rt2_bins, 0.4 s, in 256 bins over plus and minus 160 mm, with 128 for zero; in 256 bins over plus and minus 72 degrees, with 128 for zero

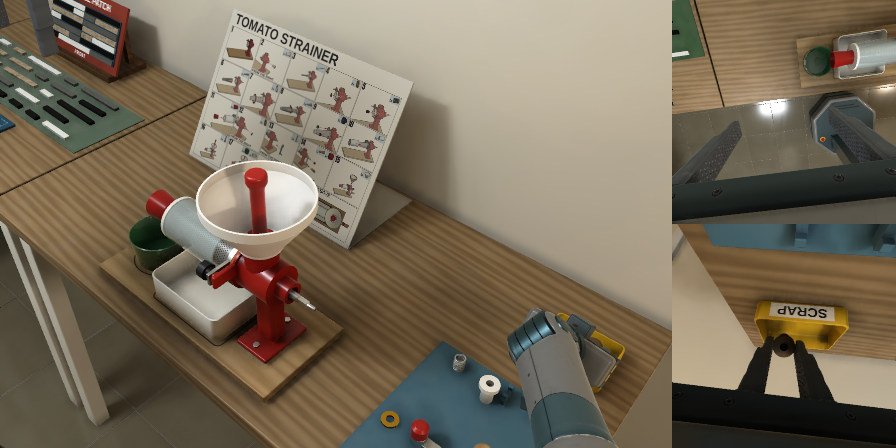R 885 -381 56, 76 -8 -64, 11 99 1, 31. L 516 471 441, 0 0 -100, 0 -100 0, 128. Base. Camera 93 -508 888, 58 49 -65, 65 -76 2

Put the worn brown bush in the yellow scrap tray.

0 128 128 123 128 128 128 166 128 128 128 128 128 128 0 128 128 128
